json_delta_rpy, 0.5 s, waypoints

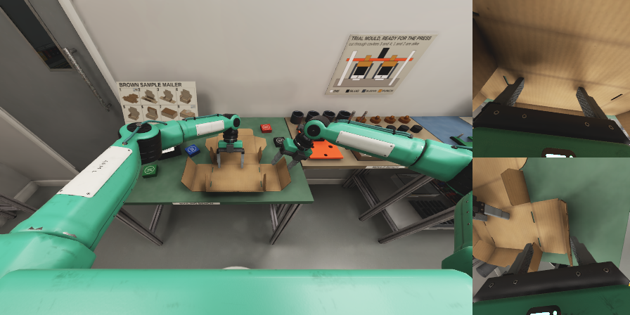R 565 -199 91, -1 37 -93, 1 -93 -37, 71. L 618 26 18, -49 0 -87, -1 -100 0, 100. Base. Head 0 48. Camera 131 -3 616, 67 0 -74, 0 -100 0

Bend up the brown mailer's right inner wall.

{"right": {"position": {"x": 0.1, "y": 44.1, "z": -11.8}, "rotation": {"roll": 12.9, "pitch": 0.3, "yaw": 0.1}}, "left": {"position": {"x": -3.6, "y": 0.0, "z": -12.0}, "rotation": {"roll": 0.1, "pitch": 0.4, "yaw": 0.6}}, "base": {"forward": 0.1, "left": 0.0, "turn_left": 0.0}}
